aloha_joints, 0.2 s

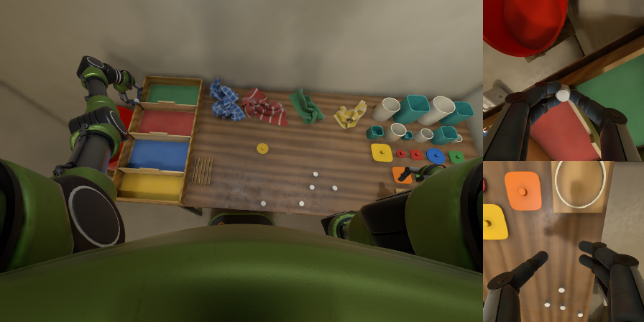R joints 75 7 110 40 -102 118, 258 -610 127, 0 0 -100, -100 -2 0, 45, tips 0 -32 146, 12 30 147, -12 30 147. L joints 30 49 33 37 -70 102, 695 504 77, -1 5 -100, 78 -63 -4, 10, tips 0 16 145, 12 -12 146, -12 -10 145. Torso joints 657. Base. Head 0 69. Camera 88 -1 837, 36 0 -93, 0 -100 0
[0.515, 0.864, 0.578, 0.646, -1.215, 1.773, 0.08, 0.000, 0.016, 0.145, 0.012, -0.012, 0.146, -0.012, -0.010, 0.145, 1.306, 0.117, 1.918, 0.694, -1.774, 2.056, 0.36, 0.000, -0.032, 0.146, 0.012, 0.030, 0.147, -0.012, 0.030, 0.147, 0.657, 0.000, 0.000, 0.000, 0.000, 1.200]

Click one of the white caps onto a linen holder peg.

[0.513, 0.869, 0.556, 0.649, -1.202, 1.763, 0.00, 0.000, -0.006, 0.135, 0.012, 0.010, 0.134, -0.012, 0.006, 0.138, 1.305, 0.117, 1.919, 0.693, -1.774, 2.058, 0.36, 0.000, -0.032, 0.146, 0.012, 0.030, 0.147, -0.012, 0.030, 0.147, 0.657, 0.000, 0.000, 0.000, 0.000, 1.199]
